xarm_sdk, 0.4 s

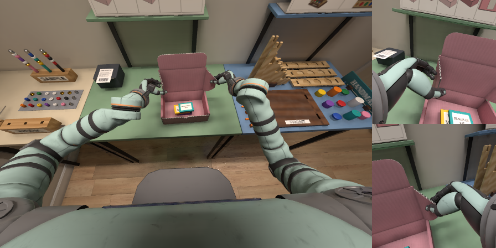R 526 -141 156, 41 67 -62, 85 -53 0, 0, tips 15 32 104, 18 41 105, 3 39 105. L 491 78 159, 43 -69 -59, -85 -53 0, 36, tips 13 -13 104, 17 -65 104, 4 -60 105. Base. Camera 127 -4 545, 45 -2 -89, -4 -100 1
right.set_servo_cartesian([526.5, -140.6, 156.4, 179.8, -51.9, 58.4])
right.set_gripper_position(0)
right.move_thumb(14.6, 31.5, 104.2)
right.move_index(17.7, 41.2, 105.2)
right.move_middle(2.8, 39.5, 104.6)
left.set_servo_cartesian([491.1, 78.0, 159.4, -179.9, -54.1, -57.9])
left.set_gripper_position(384)
left.move_thumb(13.1, -13.4, 104.2)
left.move_index(16.8, -64.8, 103.9)
left.move_middle(4.0, -59.9, 104.7)
base.move(0.0, 0.0, 0.0)

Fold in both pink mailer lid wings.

right.set_servo_cartesian([526.5, -137.5, 153.6, 180.3, -51.9, 58.5])
right.move_thumb(16.6, 67.5, 82.2)
right.move_index(14.4, 15.4, 89.2)
right.move_middle(4.9, 28.7, 98.3)
left.set_servo_cartesian([492.0, 71.4, 160.0, -180.5, -54.3, -59.9])
left.set_gripper_position(509)
left.move_thumb(13.1, -10.9, 105.0)
left.move_index(17.3, -75.3, 102.5)
left.move_middle(3.1, -67.5, 105.7)
